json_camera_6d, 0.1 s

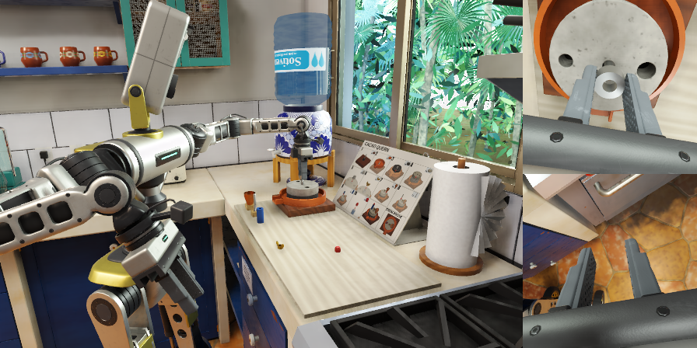R -111 199 556, 53 82 20, -5 26 -96, 31. L 167 5 1407, 4 96 27, 22 26 -94, 27. Base. Camera 531, -4 -96 -27
{"right": {"position": [-0.111, 0.199, 0.556], "rotation": [0.846, -0.501, -0.184, -0.053, 0.264, -0.963], "gripper": 0.031}, "left": {"position": [0.167, 0.005, 1.407], "rotation": [0.975, -0.094, 0.200, 0.218, 0.255, -0.942], "gripper": 0.027}, "base": [0.000, 0.000, 0.000]}

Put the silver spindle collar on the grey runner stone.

{"right": {"position": [-0.111, 0.199, 0.556], "rotation": [0.846, -0.501, -0.184, -0.053, 0.265, -0.963], "gripper": 0.031}, "left": {"position": [0.167, 0.010, 1.408], "rotation": [0.975, -0.095, 0.200, 0.218, 0.255, -0.942], "gripper": 0.010}, "base": [0.000, 0.000, 0.000]}
